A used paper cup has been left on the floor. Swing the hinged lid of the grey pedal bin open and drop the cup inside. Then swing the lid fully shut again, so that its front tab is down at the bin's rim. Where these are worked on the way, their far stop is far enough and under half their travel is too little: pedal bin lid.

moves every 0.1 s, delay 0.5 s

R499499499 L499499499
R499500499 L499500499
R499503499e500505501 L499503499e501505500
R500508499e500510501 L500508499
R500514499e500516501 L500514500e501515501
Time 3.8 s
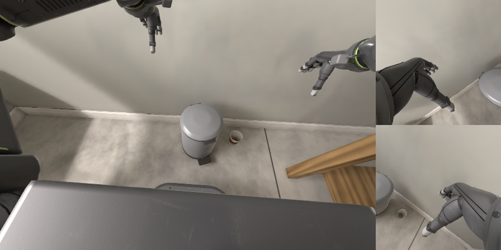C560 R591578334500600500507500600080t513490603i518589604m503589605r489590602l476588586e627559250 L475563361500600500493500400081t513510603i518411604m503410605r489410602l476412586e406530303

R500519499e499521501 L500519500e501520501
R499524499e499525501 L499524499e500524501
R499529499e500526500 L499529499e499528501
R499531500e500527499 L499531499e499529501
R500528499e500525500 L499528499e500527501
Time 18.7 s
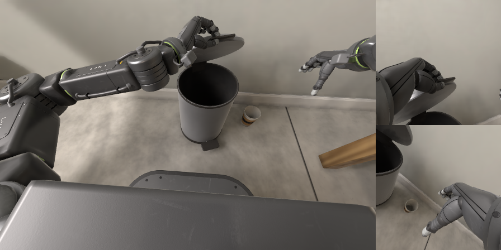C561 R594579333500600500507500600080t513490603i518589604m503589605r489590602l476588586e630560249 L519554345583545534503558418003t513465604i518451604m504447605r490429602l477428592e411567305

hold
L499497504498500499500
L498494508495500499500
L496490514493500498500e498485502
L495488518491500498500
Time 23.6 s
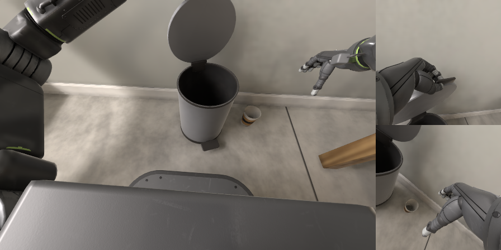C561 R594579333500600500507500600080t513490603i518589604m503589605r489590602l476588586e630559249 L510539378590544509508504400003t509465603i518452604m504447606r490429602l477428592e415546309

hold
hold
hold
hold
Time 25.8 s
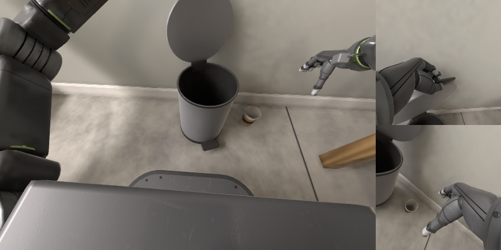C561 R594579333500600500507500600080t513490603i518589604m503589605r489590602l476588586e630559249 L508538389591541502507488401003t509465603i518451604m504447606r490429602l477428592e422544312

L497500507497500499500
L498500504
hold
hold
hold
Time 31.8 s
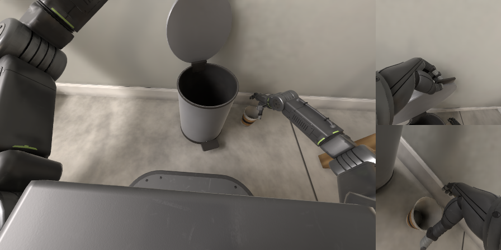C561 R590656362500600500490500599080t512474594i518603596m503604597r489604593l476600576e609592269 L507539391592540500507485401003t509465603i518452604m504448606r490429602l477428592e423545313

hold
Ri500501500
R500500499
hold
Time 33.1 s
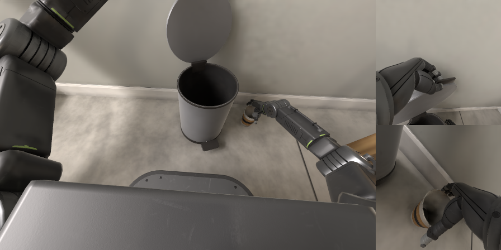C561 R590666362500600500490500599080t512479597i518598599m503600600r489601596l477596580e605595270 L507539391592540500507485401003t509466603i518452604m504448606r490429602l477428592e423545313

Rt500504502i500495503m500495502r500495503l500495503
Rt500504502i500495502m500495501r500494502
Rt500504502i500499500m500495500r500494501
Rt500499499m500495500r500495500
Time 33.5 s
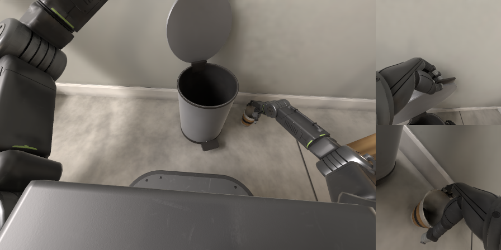C561 R590666362500600500490500599080t513481599i518593602m503593604r490595599l476590584e605595270 L507539391592540500507485401003t509466603i518452604m504448606r490429602l477428592e423545313

Ri500501500m500495500r500495500
Ri500501500m500495500r500495500
Rm500495500r500494500
Rm500495500r500495500l500503498
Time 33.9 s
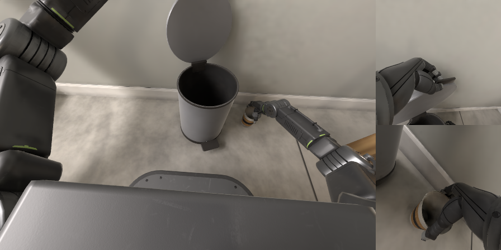C561 R590666362500600500490500599080t512485601i518589604m503587605r490589602l476585587e605595270 L507539391592540500507485401003t509465603i518452604m504448606r490429602l477428592e423545313

Rt500503501i500497501m500499500r500498500
Rt500508503i500495502l500503498
Rt500512504i500493502m500499500l500503498
R500498500t500511504i500494502m500496500
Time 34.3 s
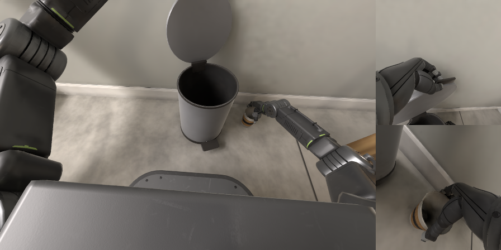C561 R590666362500600500490500599080t512483599i518591604m503582605r490582602l476585587e605595270 L507539391592540500507485401003t509466603i518452604m504448606r490429602l477428592e423545313

R500495500t499507502i500493502m500494500
R500490500m500493500
R499484500t499505501
R499480499
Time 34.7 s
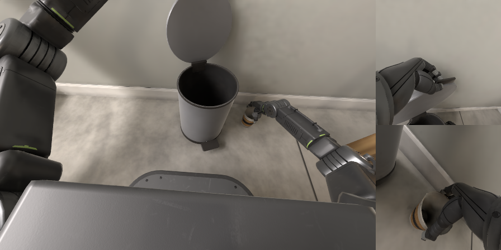C561 R590666362500600500490500599080t513487601i518589604m503582605r490580602l476589585e605595270 L507539391592540500507485401003t509465603i518452604m504448606r490429602l477428592e423545313

R499478499
R500477499
R499477500t499506502i500493502m500492500r500499500
R499478499r500497500
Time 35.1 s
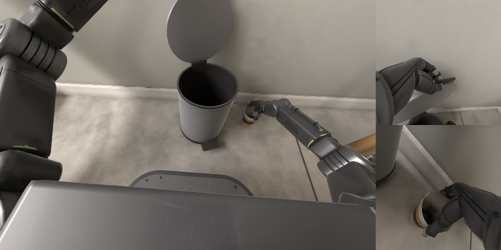C561 R590664362500600500490500599080t513490602i518587605m503582605r490580602l476590584e606594270 L507539391592540500507485401003t509466603i518452604m504448606r490429602l477428592e423545313

R499480499
R499483499
R499488500i499496501m501495500
hold
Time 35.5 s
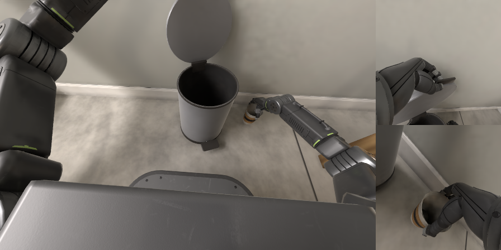C561 R590657362500600500490500599080t513490602i518585605m503580605r490580602l476590584e609592269 L507539391592540500507485401003t509466603i518452604m504448606r490429602l477428592e423545313

hold
R500498500
hold
hold
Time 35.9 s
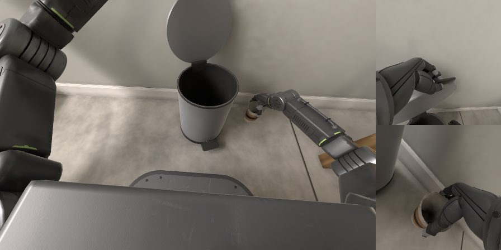C561 R590652361500600500490500599079t512489603i518584606m503579605r490577602l476590584e610590268 L507539391592540500507485401003t509466603i518452604m504448606r490429602l477428592e423545313

R500491499500499500500t500509503i500491501m500490500r500498500
R500483499t500511503r500495500
R500475499
R499472498501499501500i500498500m500492500
R499470498
R499469498
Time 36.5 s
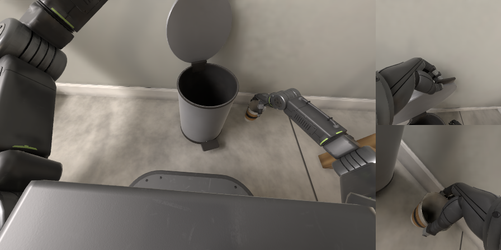C561 R590651362500600500490500599078t512490603i517584606m504578605r490577602l476590584e611590268 L507539391592540500507485401003t509466603i518452604m504448606r490429602l477428592e423545313

R499467498500499500500
R500465498
R500464498500498500500
R500463498
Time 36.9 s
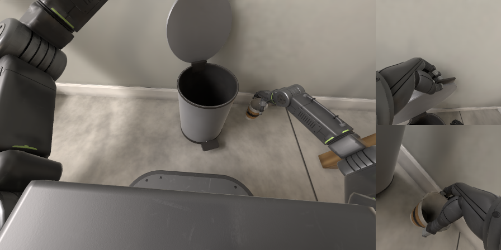C561 R590644361500600500489500599076t513490603i517579606m504577606r490574602l476590584e613587267 L507539391592540500507485401003t509466603i518452604m504448606r490429602l477428592e423545313

R499463497
R499462496500499500500
R499460496501499500500
R499458497501498500500
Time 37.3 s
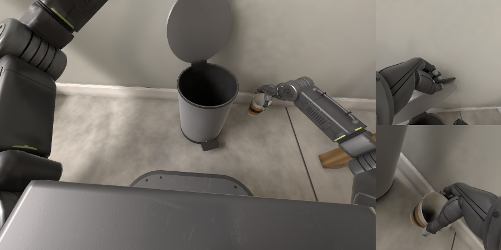C561 R589633361500600501488499599075t513490603i517579606m504577606r490574602l476590584e616583266 L507539391592540500507485401003t509466603i518452604m504448606r490429602l477428592e423545313

R499457497501498500500
R497455497501498500500e506483503
R495453496501497500500
R493451496
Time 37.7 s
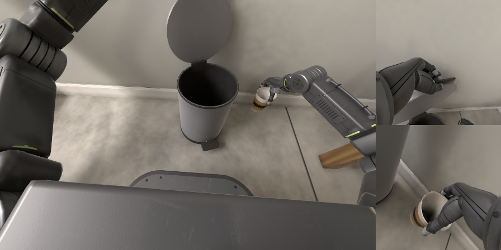C561 R589622360500600501486499599075t513491604i517579606m504577606r490574602l476590584e618579266 L507539391592540500507485401003t509466603i518452604m504448606r490429602l477428592e423545313

R491450495501497501500
R489450495501497501500
R488452495e501479508
R488454496501497500500e502474508
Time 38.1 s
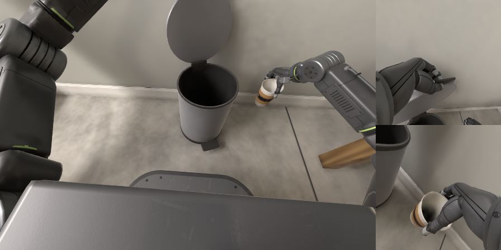C561 R589608359500600503484497599074t513491604i517579606m504577606r490574602l476590584e620574266 L507539391592540500507485401003t509466603i518452604m504448606r490429602l477428592e423545313

R486458495501497500500e503472507
R485463494501497500500e502475506
R482468494501497501500e500478507
R478472495501497501500e499480507
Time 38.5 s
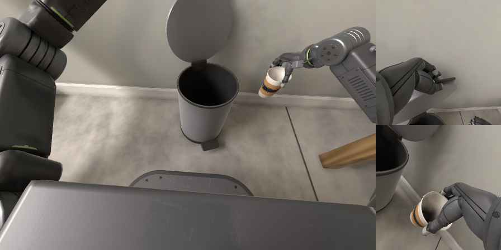C561 R586592358499600504481496598074t513491604i517579606m504577606r490574602l476590584e621568268 L507538391592540500507485401003t509466603i518452604m504448606r490429602l477428592e423545313

R470475494501496501500e497480509
R463477494501496500500e495479512
R457479494502496500500e493476515
R453482495502496500500e491476517
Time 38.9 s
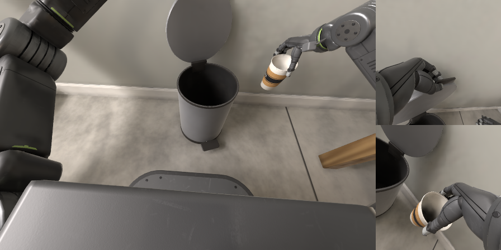C561 R582580356499600505478495598074t513491604i517579606m504577606r490574602l476590584e622560270 L507538391592540500507485401003t509466603i518452604m504448606r490429602l477428592e423545313

R452486497502496501500e488478519 Le501501500
R451489498501496501500e486479520
R450494499501496501500e484481521
R450497499501496500500
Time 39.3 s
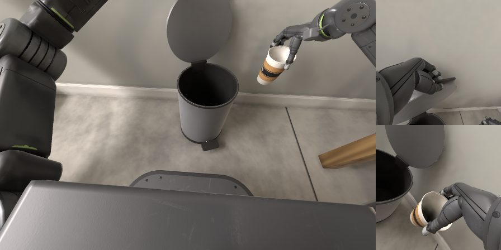C561 R572572354498600506474494596074t513491604i517579606m504577606r490574602l476590584e621554273 L507539391592540500507485401003t509465603i518452604m504448606r490429602l477428592e423545313

R450500499501497500500
R451504499501497500500e479492524
R452507499501498501500e479490522
R454509499502498501500
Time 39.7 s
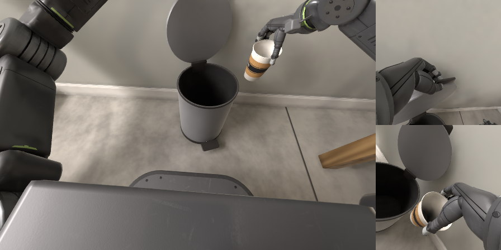C561 R557568354498600507470492595074t513491604i517579606m504577606r490574602l476590584e617547279 L507539391592540500507485401003t509466603i518452604m504448606r490429602l477428592e423545313

R459511499502498501500
R466513499
R474515499501498500500
R481517499
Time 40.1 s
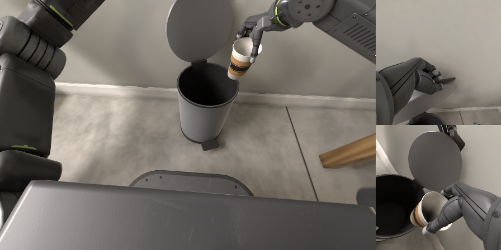C561 R541567354497600508467491594074t513491604i517579606m504577606r490574602l476590584e610543287 L507538391592540500507485401003t509466603i518452604m504448606r490429602l477428592e423544313

R487520500t498510502i501498500r500498501
R490524500
R493528501e497512503
R494531501
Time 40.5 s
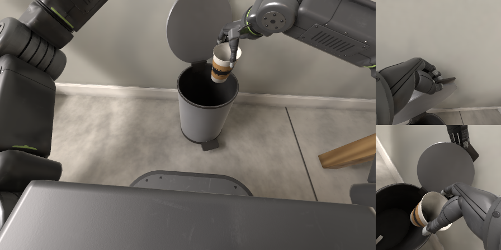C561 R529572353496599510466490593074t513491604i517579606m504577606r490574602l476590584e604544292 L507539391592540500507485401003t509466603i518452604m504448606r490429602l477428592e423545313

R496533501
R496533501
R497533501
R497531501t500510502m499491499r500499500
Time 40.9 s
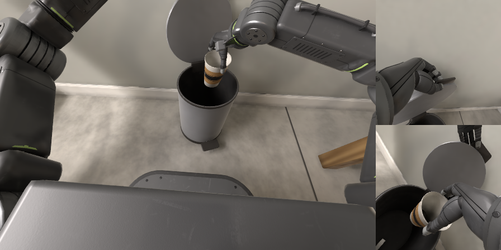C561 R524579354497599510464490593073t512492604i518578606m504577606r489574603l476590584e602547294 L507539391592540500507485401003t509466603i518452604m504448606r490429602l477428592e423545313

R498522501
R499512500
hold
hold
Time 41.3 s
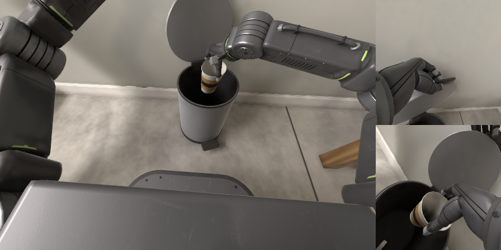C561 R523588354497599510464490593073t512492604i518578606m504577606r489574603l476590584e601551295 L507538391592540500507485401003t509466603i518452604m504448606r490429602l477428592e423544313

hold
hold
Rt499505501i500499500m500496500
Rt500499500i500500501m500500501r500500501
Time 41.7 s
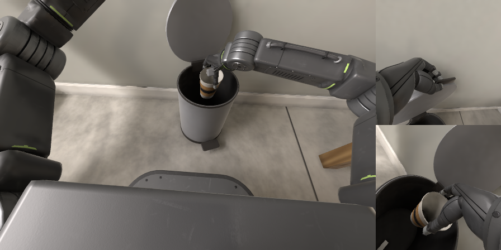C561 R522595354496599510465489593073t513492604i518578606m503577606r489574603l476590584e601554295 L507538391592540500507485401003t509466604i518452604m504448606r490429602l477428592e423544313

Ri500501500m500501500r500501500l500501499
Rt500499500i500502500m500502500r500502500l500502499
Rt500499500i500502500m500502500r500503500l500503498
Rt500499500i500503500m500503500r500504500l500503498
Rt500493497i500509498m500512499r500513500l501505496
Rt500489494i500514494m501515496r500515497l499509492
Rt500487492i499516492m501521491r500522492l498511489
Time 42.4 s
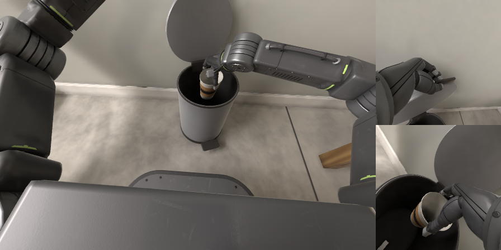C561 R522596354496599510464489593077t513489603i518580606m503578607r489575603l476590584e601554295 L507538391592540500507485401003t509466604i518452604m504448606r490429602l477428592e423544313

Rt501489493i499514491m501514492r500514492
Rt499495496m500510493l499505494
Rt500499498i500505495r500506496
Ri500503497
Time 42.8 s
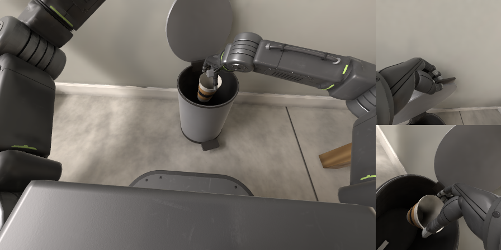C561 R522596354496599510464489593080t513486602i518586605m502586606r489584604l477594581e601554295 L507538391592540500507485401003t509466604i518452604m504448606r490429602l477428592e423544313

Rl500501499
Rt500500501l500499501
Rl501498502
Rl501497503
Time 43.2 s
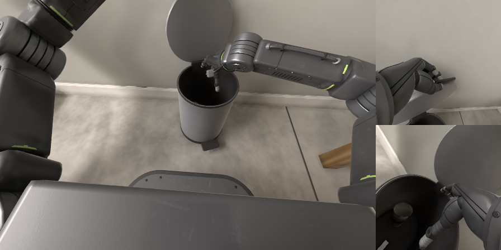C561 R522595354496599510464489593080t513474594i517602597m503603597r489600595l475603572e601554295 L507538391592540500507485401003t509466604i518452604m504448606r490429602l477428592e423544313

hold
hold
R505493498l500499501
R511486496499501500500
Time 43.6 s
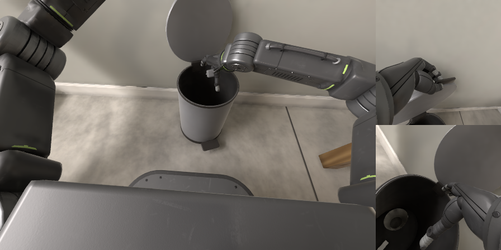C561 R522596354496599510464489593080t513475595i517604595m503604596r489604594l475603572e601554295 L507538391592540500507485401003t509466604i518452604m504448606r490429602l477428592e423544313

R518478494
R522474493499502500500
R524473492499502500500
R526473492499503500500
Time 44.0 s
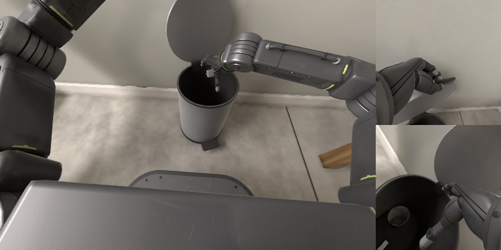C561 R522595354496599510464489593080t513475595i517604595m503604596r489604594l476601575e601554295 L507538391592540500507485401003t509466604i518452604m504448606r490429602l477428592e423544313

R529478492499503500500
R532482492499504499500
R535487492498504499500
R536489492498504499500
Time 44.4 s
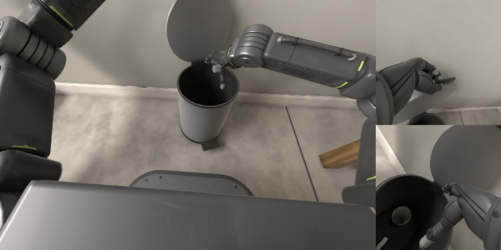C561 R528589353496599509466490593080t513475595i517604595m503604596r489604594l475600575e606551291 L507538391592540500507485401003t509466604i518452604m504448606r490429602l477428592e423544313

R538491492498505499500
R539491491497505499500
R541492490497505499500
R541493490498505499500
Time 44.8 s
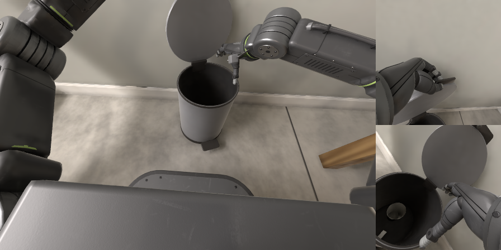C561 R537582350497600509469491595080t513475595i517604595m503604596r489604594l475600575e612548285 L507538391592540500507485401003t509466604i518452604m504448606r490429602l477428592e423544313

R542494490498505499500
R543495490498505499500
R543496489498505500500e515497470
R544497489498505500500
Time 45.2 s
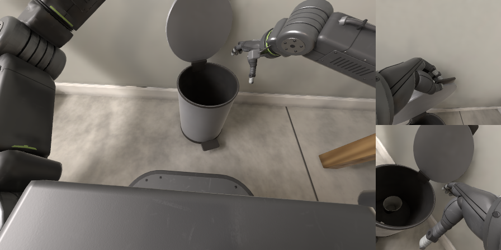C561 R549579348498600506474493596080t513475595i517604595m503604596r489604594l475600575e618547277 L507538391592540500507485401003t509466604i518452604m504448606r490429602l477428592e423544313

R543497489498505499500
R541497490498505499500
R539497491498505499500
R537498492498504499500
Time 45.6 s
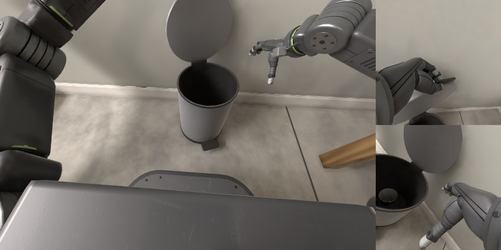C561 R563578345499600504479496598080t513475595i517604595m503604596r489604594l475600575e624547268 L507538391592540500507485401003t509466603i518452604m504448606r490429602l477428592e423544313

R535499493498504499500
R532500494
R523500496
hold
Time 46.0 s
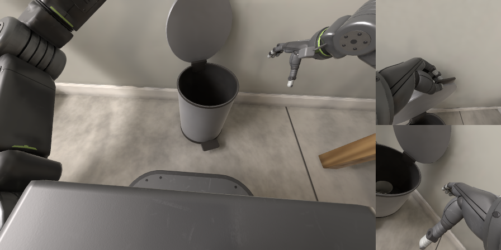C561 R576577341499600502484498599080t513475595i517604595m503604596r489604594l475600575e627547258 L507538391592540500507485401003t509466603i518452604m504448606r490429602l477428592e423544313

R504499499500501500500
hold
hold
hold
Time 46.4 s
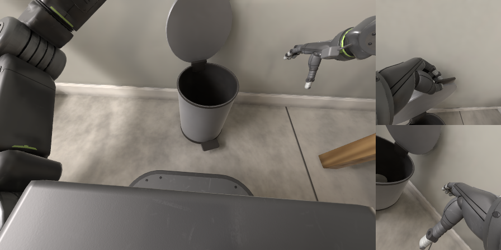C561 R587577339500600500488500599080t513475595i517604595m503604596r489604594l475600575e629548252 L507538391592540500507485401003t509466603i518452604m504448606r490429602l477428592e423544313

L500500495502500501500
L502500490504500501500
L503500485506500502500
L504500482507500502500
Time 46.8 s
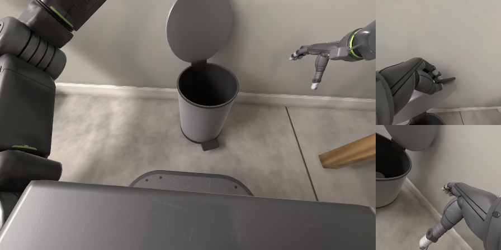C561 R590577339500600500489500599080t513475595i517604595m503604596r489604594l475600575e629548252 L507538391592540500507485401003t509466603i518452604m504448606r490429602l477428592e423544313

L505500480508501502500
L505501478509501502500
L506502476510501502500
L506502475510501503500
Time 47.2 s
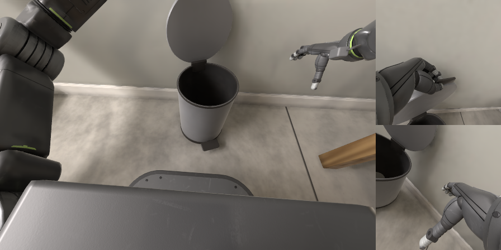C561 R589577339500600500489500599080t513475595i517604595m503604596r489604594l475600575e629548252 L507538389591541502508488401003t509465603i518451604m504447606r490429602l477428592e421544312

L506503473510501503500
L507504472511500503500
L507505471512500503500e488504494
L507506471512500503500
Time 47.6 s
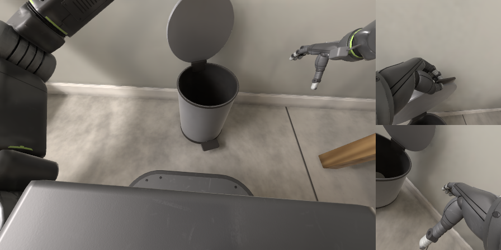C561 R589577339500600500489500599080t513475595i517604595m503604596r489604594l475600575e629548252 L509538383590543506508498400003t509465603i518451604m504447606r490429602l477428592e417545310

L507507470512501504500
L507509470513501504500
L508510469513501504500
L508511469514501503500
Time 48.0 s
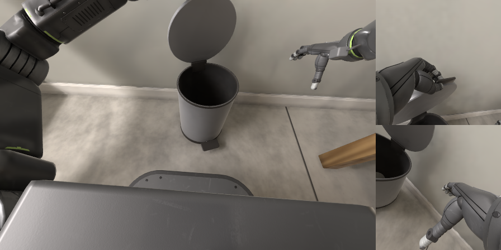C561 R589577339500600500489500599080t513475595i517604595m503604596r489604594l475600575e629548252 L511539375589545512508510401003t509465603i518451604m504447606r490429602l477428592e413546308

L508513469514501503500
L508514470514500503500
L507515470514500504500
L507517471514500504500e498519497
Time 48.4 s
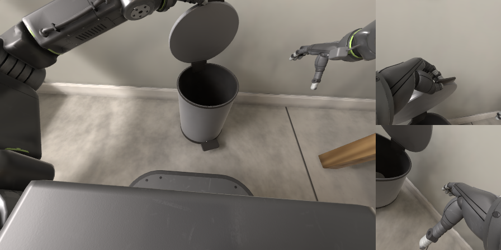C561 R589577339500600500489500599080t513475595i517604595m503604596r489604594l475600575e629548252 L514542366587546518507525403003t509465603i518451604m504447606r490429602l477428592e411549307

L507519471515501504500
L507521471515501504500
L507522472515501504500
L507523473514500504500
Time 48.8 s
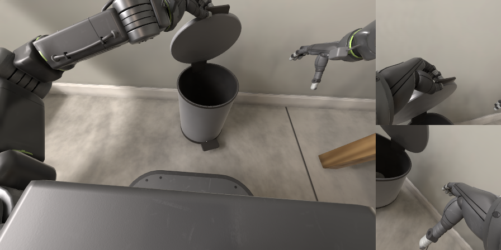C561 R589577339500600500489500599080t513475595i517604595m503604596r489604594l475600575e629548252 L516546357585546525506540408003t509465603i518451604m504447606r490429602l477428592e410556306

L507524474514500504500
L506526474514500504500e503526495
L506526475515500504500
L505526477515500504500
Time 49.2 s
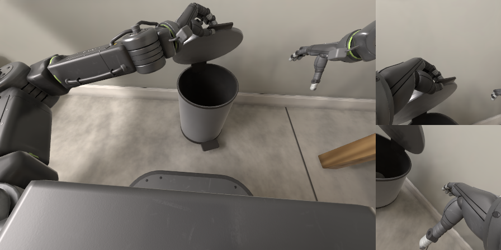C561 R589578339500600500489500599080t513475595i517604595m503604596r489604594l475600575e629548252 L518552348583546533503554416003t509465603i518451604m504447606r490429602l477428592e410563305

L505527478514501503500
L505527479514501503500
L505528479514501503500e502525490
L504527481514500504500
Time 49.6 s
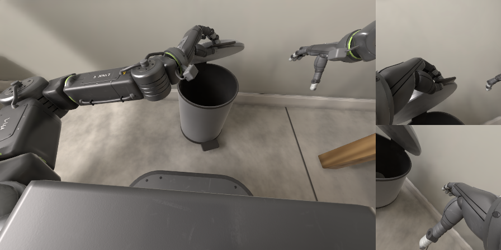C561 R589578339500600500489500599080t513475595i517604595m503604596r489604594l475600575e629548252 L521560340581543540501567426003t509465603i518451604m504447606r490429602l477428592e411572304

L504527483513500504500
L503526485513500504500
L503526487512500503500
L502525488512500503500
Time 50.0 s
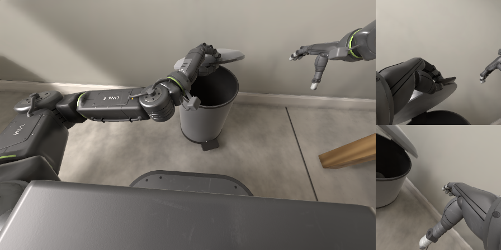C561 R589578339500600500489500599080t513475595i517604595m503604596r489604594l475600575e629548252 L522568333579540546498578437003t509465603i518451604m504447606r490429602l477428592e412580301

L502525489512500503500e500515489
L501524490511501503500
L501523491510501503500
L500522492510500503500
